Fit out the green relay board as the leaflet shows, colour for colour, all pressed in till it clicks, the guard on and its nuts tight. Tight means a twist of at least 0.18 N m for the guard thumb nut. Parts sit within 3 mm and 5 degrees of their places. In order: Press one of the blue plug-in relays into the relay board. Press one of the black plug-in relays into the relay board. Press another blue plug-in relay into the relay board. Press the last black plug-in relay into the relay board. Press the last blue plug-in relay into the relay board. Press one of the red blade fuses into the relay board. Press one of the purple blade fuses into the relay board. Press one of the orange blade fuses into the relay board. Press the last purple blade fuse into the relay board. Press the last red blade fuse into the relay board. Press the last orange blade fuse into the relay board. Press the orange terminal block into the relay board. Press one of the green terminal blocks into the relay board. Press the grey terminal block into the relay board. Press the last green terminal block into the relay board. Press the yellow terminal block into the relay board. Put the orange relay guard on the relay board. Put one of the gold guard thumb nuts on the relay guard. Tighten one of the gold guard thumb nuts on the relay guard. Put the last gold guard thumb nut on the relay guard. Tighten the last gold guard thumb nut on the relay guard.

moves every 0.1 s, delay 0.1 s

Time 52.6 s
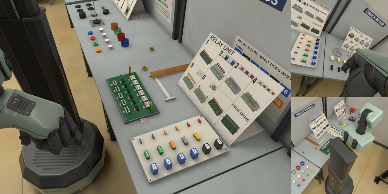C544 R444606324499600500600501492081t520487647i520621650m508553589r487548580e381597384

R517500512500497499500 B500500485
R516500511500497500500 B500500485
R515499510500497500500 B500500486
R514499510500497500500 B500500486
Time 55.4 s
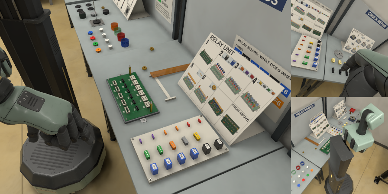C544 R448606327500600500600500494081t520487647i520621650m508553589r487548580e381596385

R502500501
R502499501
hold
hold
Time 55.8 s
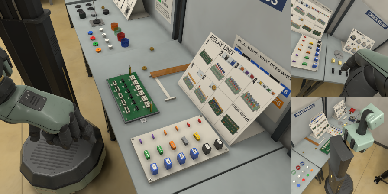C544 R448605327500600500600500494081t520487647i520621650m508553589r487548580e382595385

R499500500
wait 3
B502500502
B506500507
B512500515
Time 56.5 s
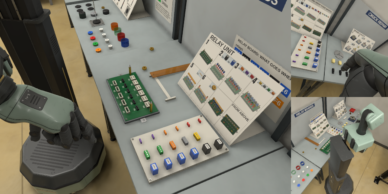C544 R449605327500600500600500495081t520487647i520621650m508553589r487548580e382596385

B519500523
R501501499 B526501531
B532501538
B536501543
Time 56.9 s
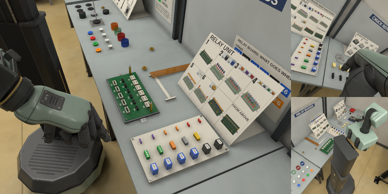C544 R457605327500600500600500501081t520487647i520621650m508553589r487548580e387596380

B541502549
R501500500 B546502555
B549503557
R501501499 B551503562
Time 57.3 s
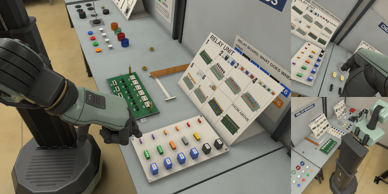C544 R479605327500600500598500518081t520487647i520621650m508553589r487548580e398596369

B553503563
B555503564
B555504565
B554504564
